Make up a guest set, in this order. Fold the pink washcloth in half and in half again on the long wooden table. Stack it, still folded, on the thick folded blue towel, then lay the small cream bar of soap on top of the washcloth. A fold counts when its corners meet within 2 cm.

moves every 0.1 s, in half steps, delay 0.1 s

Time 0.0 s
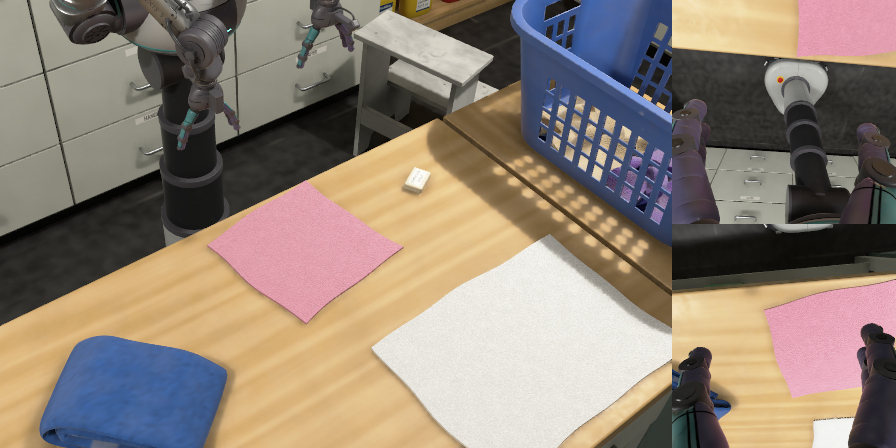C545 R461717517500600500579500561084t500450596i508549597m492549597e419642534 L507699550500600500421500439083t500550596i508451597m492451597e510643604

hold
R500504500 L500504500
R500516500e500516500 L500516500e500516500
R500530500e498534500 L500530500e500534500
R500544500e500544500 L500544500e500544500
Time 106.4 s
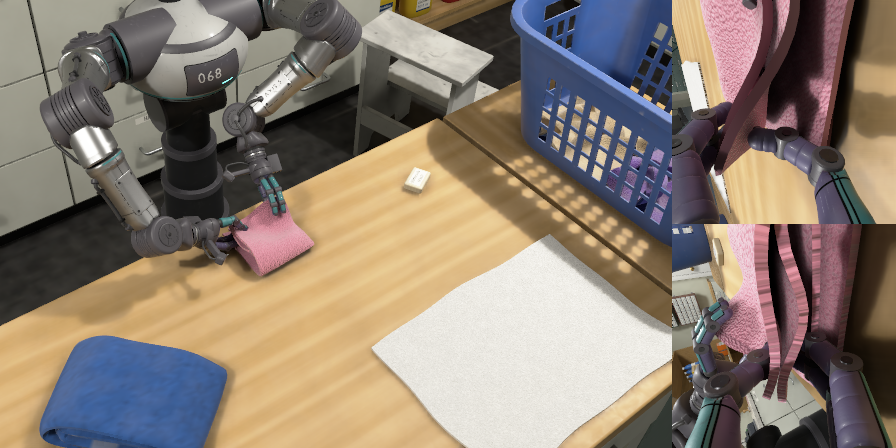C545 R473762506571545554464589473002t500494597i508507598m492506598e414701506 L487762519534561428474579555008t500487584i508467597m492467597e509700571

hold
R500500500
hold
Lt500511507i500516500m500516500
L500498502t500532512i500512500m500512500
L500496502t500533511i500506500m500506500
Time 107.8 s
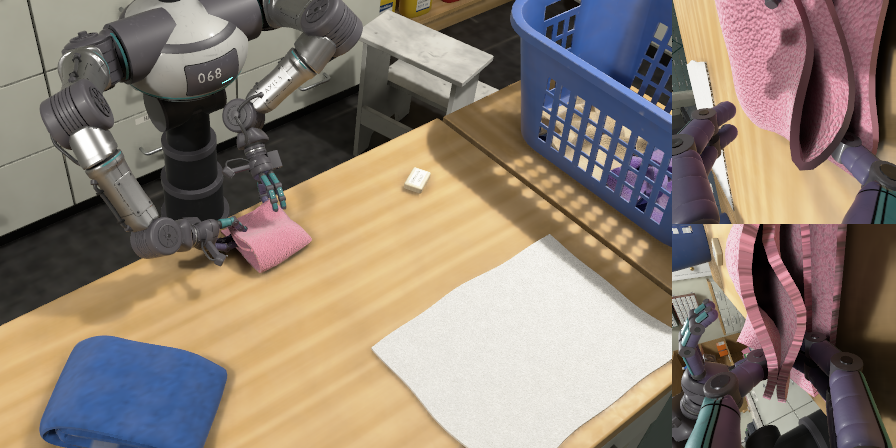C545 R473762506571545555464589473002t500494598i508507598m492506598e414702506 L487760520535560428474580554049t500528594i508467597m492467597e509699572

L496496537502500502500t500526496
L503490532506500503500t500526496
L511482523513500505500t500524495
L514472517521500508500
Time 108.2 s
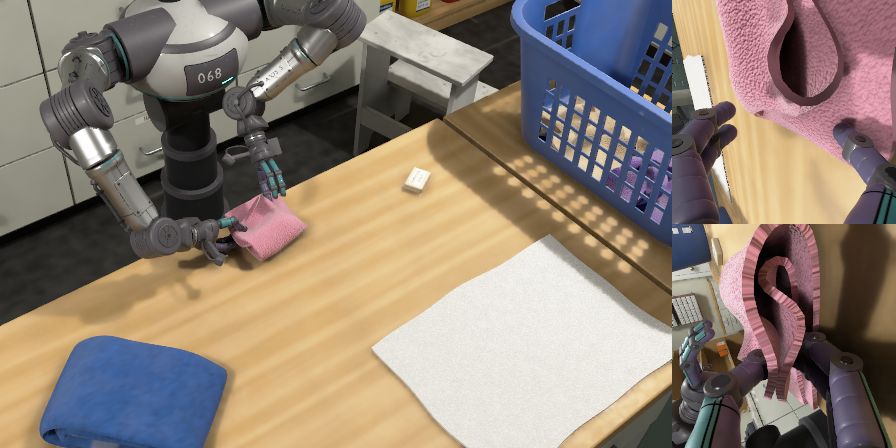C545 R473762506571545555464589473002t500494598i508506598m492506598e414702506 L487757527533564430472577557062t500541594i508467597m492467597e512695576

L513464513528500513500t500514496
L515460508532500515500t500504499
L519464504534500516500t500487504
L522470498534500516500t500482505
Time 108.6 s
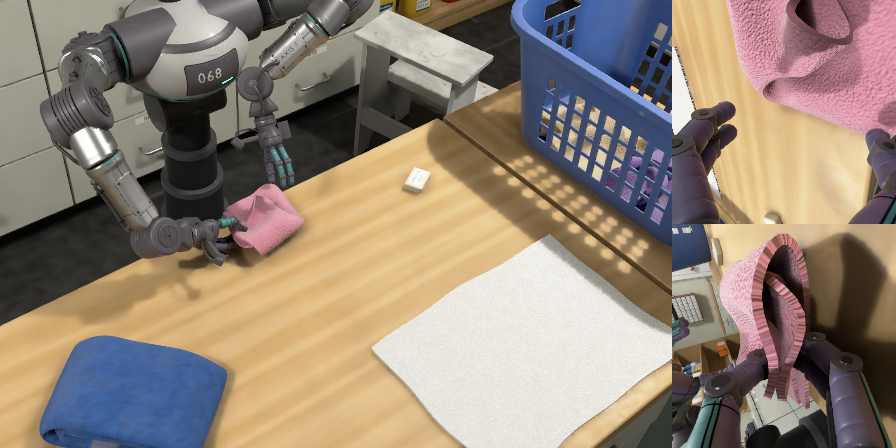C545 R473762506571545554464589473002t500494598i508507598m492506598e414702506 L491749529525583449464557574068t500546594i508467597m492467597e515687584

L525474489534500516500t500485504
L528478483534500516500t500491502
L532484480534500516500
L530488481532500515500t500498500
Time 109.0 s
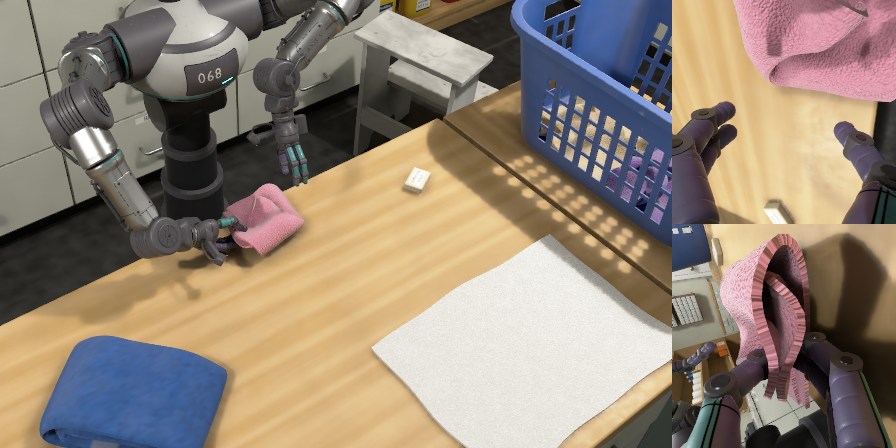C545 R473762506571545554464589473002t500494598i508507598m492506598e414702506 L496745526516594468459535584056t500535596i508467597m492467597e517688585

L519494488519500510500
L506498495
hold
hold
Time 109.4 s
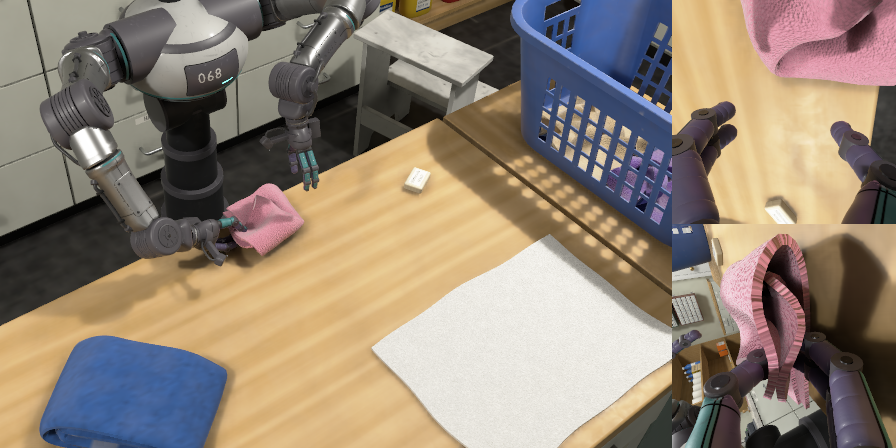C545 R473762506571545554464589473002t500494598i508507598m492506598e414702506 L499745524511597476458526587056t500534596i508467597m492467597e517690583

R498484502504500496500 L500500500
R497470506505500491500
R498470514503500494500
R498476522
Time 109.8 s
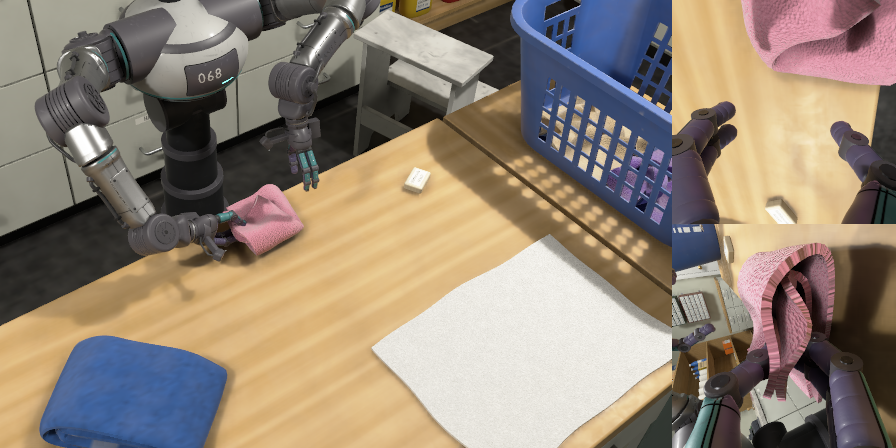C545 R473757507572541556468591475002t500493598i508507598m492506598e411699507 L499745524511596476458526587056t500534596i508467597m492467597e517690583

R497482528
R496488535
R496496537
R496502537
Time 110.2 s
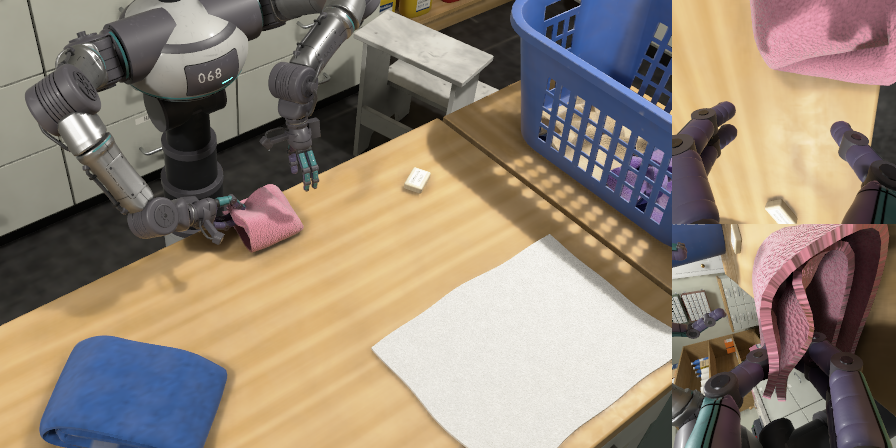C545 R472755514572541556467591475002t500493598i508506598m492506598e409696508 L499745524511596476458526587056t500534596i508467597m492467597e517690583

R495506533
R495510529
R494516521
R495518513
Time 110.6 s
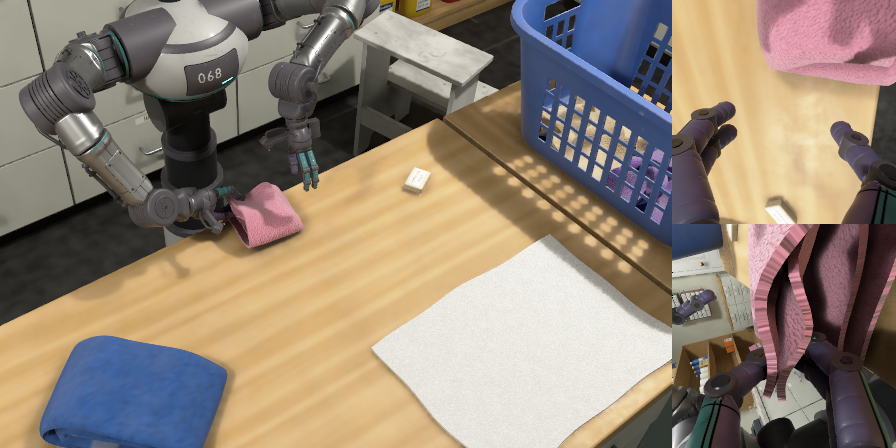C545 R471757520572541556468591475002t500493598i508506598m492506598e407696507 L499745524511596476458526587056t500534596i508467597m492467597e517690583

R499512506
hold
hold
hold
R500500500 L498500500502486504500t500497500i500503500m500503500
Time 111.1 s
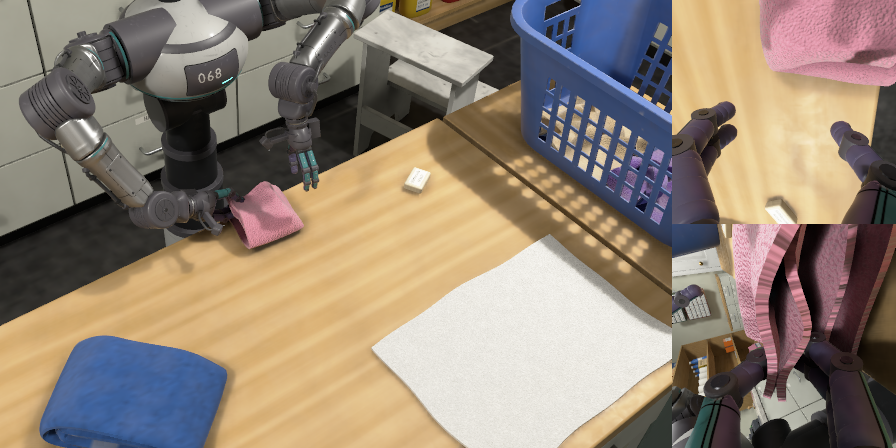C545 R471759520572541556468591475002t500493598i508506598m492506598e407698507 L499745524511596476458526587056t500534596i508467597m492467597e517690583

L498500500503472510500i500502500
R500502500 L498498498501464510500t500490500i500507500m500508500e500504496
L498498500501464510500t500499500i500501500m500501500
L498500500501464510500t500497500i500504500m500504500
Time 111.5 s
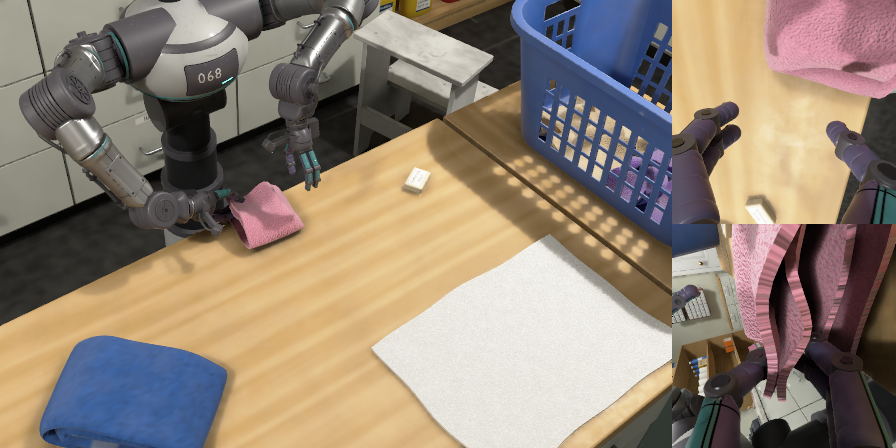C545 R471759520572541556468591475002t500493598i508506598m492506598e407698507 L498745524510597480440522577045t500528596i508471597m492472597e516690582

L498500498501464510500t500504500i500499500m500498500
R498500502 L496500498503464510500
L496500500503464508500
L498500500503464508500t500501500
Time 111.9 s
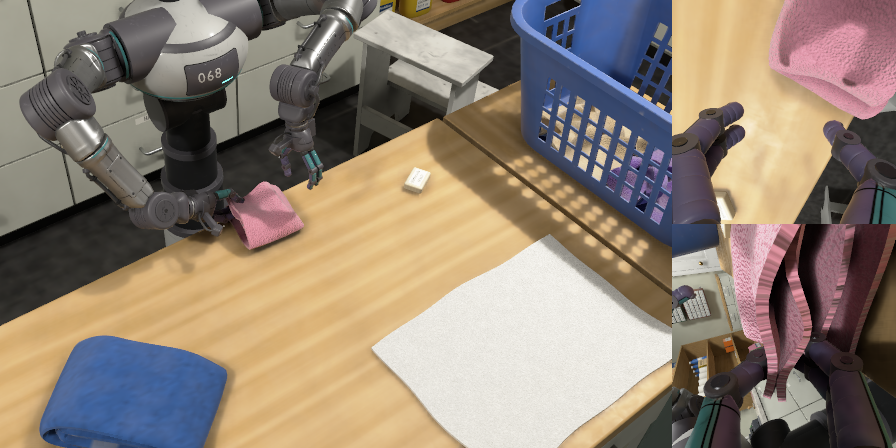C545 R471759521572541556468591475002t500493598i508506598m492506598e407698507 L498745524508598484420516558048t500531596i508471597m492471597e515690581

R500500500 L498500498503462508500
L496502498503462508500e495506492
L494502499503464508500
R500500502 L494500499503464508500
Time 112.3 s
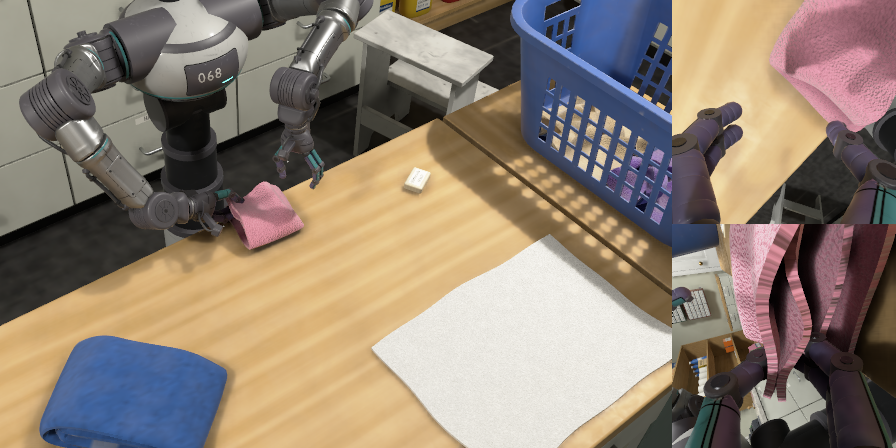C545 R471759520572541556468591475002t500493598i508506598m492506598e407698507 L497745524506599488407510534049t500531596i508471597m492470597e513690580

L496500498503464506500
L494502497505464506500
R500502500 L494504497505464506500
L494504497505464506500
